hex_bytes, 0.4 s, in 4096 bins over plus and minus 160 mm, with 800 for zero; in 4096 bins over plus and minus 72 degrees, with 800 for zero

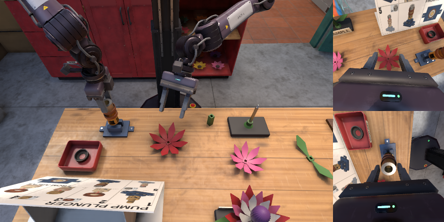R -232 510 462, 0 100 0, 4 0 100, 50. L 0 501 411, -27 77 -58, -91 0 42, 61. Base. Camera 678, -3 77 64, 100 4 0

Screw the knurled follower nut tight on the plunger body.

8008008008027FC2B38BE80080080080080080070F800800800
